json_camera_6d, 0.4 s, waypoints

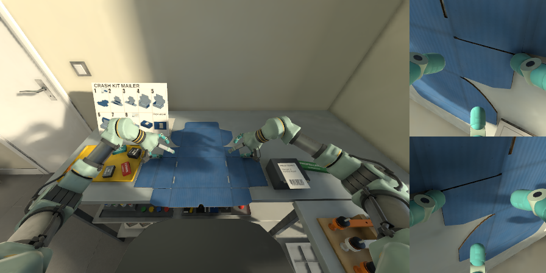R 161 65 700, -49 42 76, -72 -69 -8, 74, tips 0 -45 146, 39 22 146, -39 22 146. L -195 67 697, 49 41 77, -71 70 8, 74, tips 0 45 147, 39 -22 146, -39 -22 146. Base. Head 0 42. Camera 1408, 0 -74 -67
{"right": {"position": [0.161, 0.065, 0.700], "rotation": [-0.492, 0.588, -0.642, -0.717, -0.692, -0.085], "gripper": 0.074, "thumb": [0.000, -0.045, 0.146], "index": [0.039, 0.022, 0.146], "middle": [-0.039, 0.022, 0.146]}, "left": {"position": [-0.195, 0.067, 0.697], "rotation": [0.507, 0.582, -0.636, -0.707, 0.703, 0.079], "gripper": 0.074, "thumb": [0.000, 0.045, 0.147], "index": [0.039, -0.022, 0.146], "middle": [-0.039, -0.022, 0.146]}, "base": [0.000, 0.000, 0.000], "head": [-0.001, 0.733]}

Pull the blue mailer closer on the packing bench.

{"right": {"position": [0.161, 0.065, 0.704], "rotation": [-0.493, 0.585, -0.644, -0.715, -0.694, -0.083], "gripper": 0.076, "thumb": [0.000, -0.048, 0.147], "index": [0.039, 0.023, 0.146], "middle": [-0.039, 0.023, 0.146]}, "left": {"position": [-0.195, 0.068, 0.700], "rotation": [0.507, 0.578, -0.639, -0.705, 0.705, 0.078], "gripper": 0.076, "thumb": [0.000, 0.047, 0.147], "index": [0.039, -0.022, 0.146], "middle": [-0.039, -0.022, 0.146]}, "base": [-0.009, 0.000, 0.000], "head": [0.000, 0.732]}
